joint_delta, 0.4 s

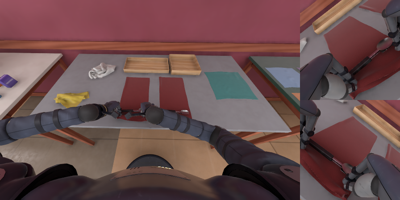R joints 33 17 -68 121 8 -92 68, 405 40 35, -2 14 -99, 99 15 1, 0, tips 14 43 125, 22 50 125, 4 47 125, -12 47 122, -28 49 110. L joints 51 67 -82 133 26 -55 72, 412 186 35, -2 -14 -99, -98 20 -1, 0, tips 15 -40 125, 21 -48 125, 4 -49 126, -13 -47 122, -27 -49 109. Torso joints 684. Base. Head 0 54. Camera 123 0 585, 58 0 -81, 0 -100 0

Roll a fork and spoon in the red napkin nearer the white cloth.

R511502495503509496508500t501500500i499501500m500503500r500504500l500504500 L506499501502509491496500t501489496i500504499m500505498r500500500l499499500 T499 B500500500
